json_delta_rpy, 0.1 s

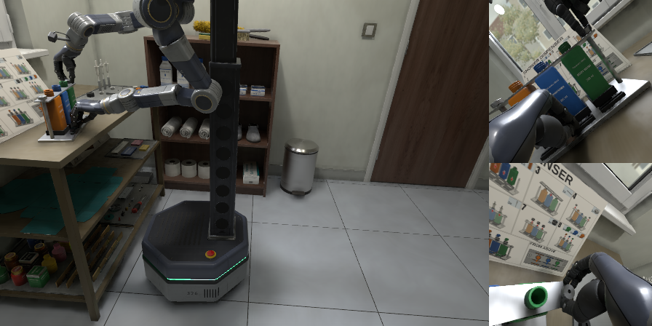R 521 -82 924, 0 0 -100, 90 -44 0, 21, tips 13 27 124, 24 62 125, 6 63 125, -10 43 56, -22 42 51. L 438 51 790, 58 -2 -82, -82 2 -58, 0, tips 12 -48 121, 21 -49 125, 4 -53 127, -12 -47 121, -28 -49 110. Base. Camera -144 1173 1199, -5 -89 -45, -100 3 5

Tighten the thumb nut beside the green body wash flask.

{"right": {"rotation": {"roll": -0.1, "pitch": 0.0, "yaw": 11.4}, "grip": 0.29, "thumb": {"thumb_x": 0.3, "thumb_y": -3.1, "thumb_z": 0.1}, "index": {"index_x": -0.1, "index_y": 3.0, "index_z": 0.0}, "middle": {"middle_x": 0.0, "middle_y": 4.1, "middle_z": 0.1}}}
